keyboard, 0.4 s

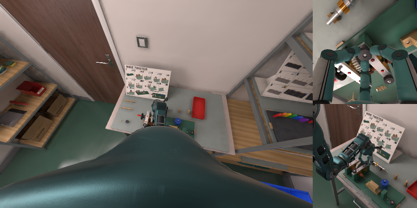R 11 785 364, 0 100 0, 21 0 -98, 23, tips 0 -19 151, 18 10 151, -17 10 151. Base. Camera 912, 0 87 50, 100 0 0

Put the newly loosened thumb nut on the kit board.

> r1 q33 x15 thumb 0 7 -6 index -8 -4 -9 middle 8 -4 -9
